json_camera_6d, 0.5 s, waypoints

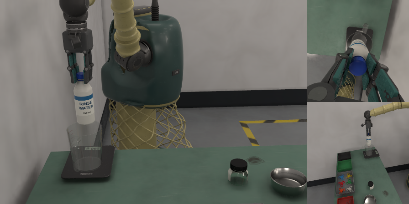R -232 -84 1175, 2 93 37, -99 -4 16, 29. Camera 708, -2 -93 -38
{"arm": {"position": [-0.232, -0.084, 1.175], "rotation": [-0.165, 0.373, -0.913, -0.986, -0.044, 0.160], "gripper": 0.029}}

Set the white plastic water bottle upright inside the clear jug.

{"arm": {"position": [-0.241, -0.080, 1.176], "rotation": [-0.164, 0.373, -0.913, -0.986, -0.044, 0.159], "gripper": 0.000}}
